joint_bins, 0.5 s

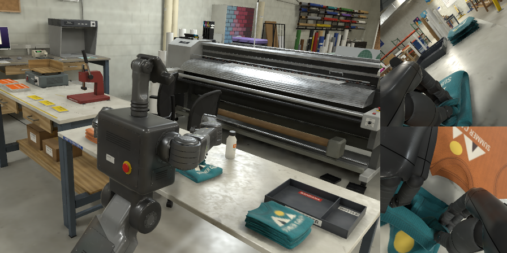R joints 87 -19 -97 25 100 -67 -39, 558 134 51, 0 -34 -94, 17 93 -34, 0, tips 14 38 124, 20 54 125, 3 53 126, -12 47 122, -28 49 109. L joints 47 54 -58 96 127 -54 -74, 427 138 50, 0 -48 -88, -8 88 -47, 0, tips 13 -38 124, 21 -50 126, 3 -52 126, -12 -48 122, -28 -49 109. Torso joints 281. Base. Camera -757 -922 778, 72 63 -31, 67 -74 6

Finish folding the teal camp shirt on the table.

127 127 128 126 128 128 127 0 128 128 128 128 128 128 128 128 128 128 128 128 128 128 128 127 130 130 125 131 125 124 1 128 128 128 128 128 128 128 128 128 128 128 128 128 128 128 128 128 128 128
